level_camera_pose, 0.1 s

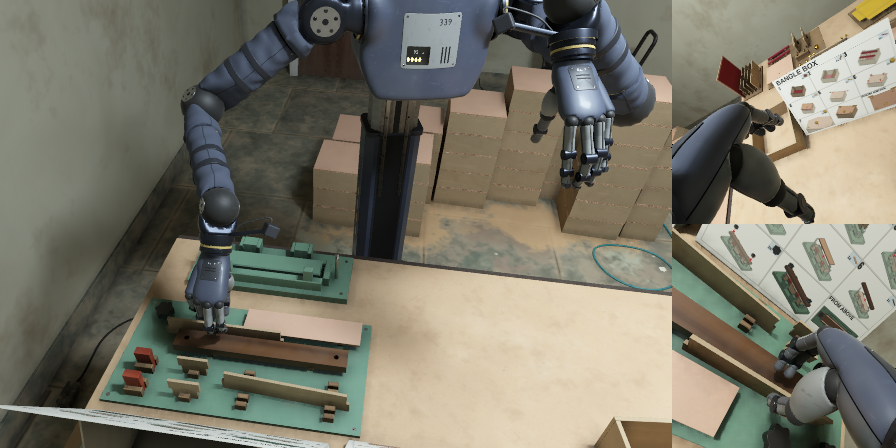R -194 837 691, 0 100 0, -13 0 -99, 26, tips 15 26 124, 24 68 125, 6 67 125, -10 40 66, -21 39 59. L 338 439 683, 0 100 0, -14 0 99, 96, tips 15 12 123, 21 -106 124, 4 -106 125, -13 -107 122, -28 -104 102. Base. Camera 902, 2 65 76, 100 -3 0
R451709423500600500487500401026t500500500i500500500m500500500r500500500l500500500 L584610421500600500486500599096t500500500i500500500m500500500r500500500l500500500 B500500500

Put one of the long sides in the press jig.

R451711423500600500487500401026t500501499m500499500
